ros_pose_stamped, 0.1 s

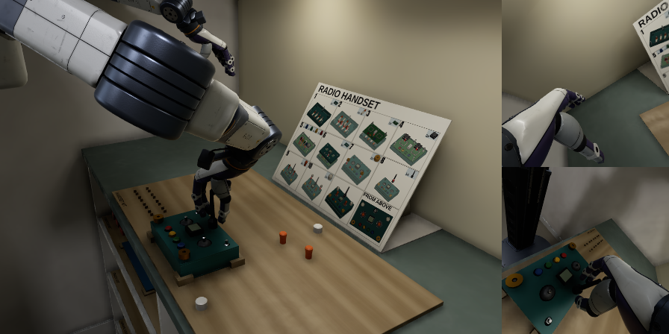R 393 -270 81, 0 0 -100, -21 98 0, 31, tips 15 24 124, 24 70 125, 6 70 125, -10 40 66, -21 39 60. L 664 167 268, 0 0 -100, -100 1 0, 96, tips 15 12 123, 21 -106 124, 4 -106 125, -13 -106 122, -28 -104 102. Base. Camera 21 -934 509, 53 75 -39, 82 -58 0
right_pose: {position: {x: 0.3931, y: -0.2696, z: 0.0807}, orientation: {x: -0.103, y: 0.995, z: -0.002, w: 0.001}}
right_gripper: {position: 0.0305}
right_thumb: {thumb_x: 0.0145, thumb_y: 0.0241, thumb_z: 0.1241}
right_index: {index_x: 0.0239, index_y: 0.0696, index_z: 0.1253}
right_middle: {middle_x: 0.0059, middle_y: 0.0696, middle_z: 0.1254}
right_ring: {ring_x: -0.0097, ring_y: 0.0401, ring_z: 0.0660}
right_little: {little_x: -0.0215, little_y: 0.0389, little_z: 0.0595}
left_pose: {position: {x: 0.6641, y: 0.1670, z: 0.2685}, orientation: {x: -0.704, y: 0.710, z: 0.000, w: 0.002}}
left_gripper: {position: 0.0960}
left_thumb: {thumb_x: 0.0150, thumb_y: 0.0121, thumb_z: 0.1231}
left_index: {index_x: 0.0211, index_y: -0.1057, index_z: 0.1242}
left_middle: {middle_x: 0.0040, middle_y: -0.1062, middle_z: 0.1253}
left_ring: {ring_x: -0.0126, ring_y: -0.1059, ring_z: 0.1216}
left_little: {little_x: -0.0282, little_y: -0.1044, little_z: 0.1022}
base: {forward: 0.0000, left: 0.0000, turn_left: 0.000}

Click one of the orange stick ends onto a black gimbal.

right_pose: {position: {x: 0.4347, y: -0.2650, z: 0.0987}, orientation: {x: 0.006, y: 1.000, z: -0.002, w: 0.000}}
right_gripper: {position: 0.0304}
right_thumb: {thumb_x: 0.0147, thumb_y: 0.0240, thumb_z: 0.1240}
right_index: {index_x: 0.0239, index_y: 0.0697, index_z: 0.1252}
right_middle: {middle_x: 0.0059, middle_y: 0.0693, middle_z: 0.1247}
right_ring: {ring_x: -0.0097, ring_y: 0.0402, ring_z: 0.0662}
right_little: {little_x: -0.0213, little_y: 0.0389, little_z: 0.0595}
left_pose: {position: {x: 0.6643, y: 0.1671, z: 0.2684}, orientation: {x: -0.704, y: 0.710, z: 0.000, w: 0.002}}
left_thumb: {thumb_x: 0.0150, thumb_y: 0.0120, thumb_z: 0.1231}
base: {forward: 0.0000, left: 0.0001, turn_left: 0.000}
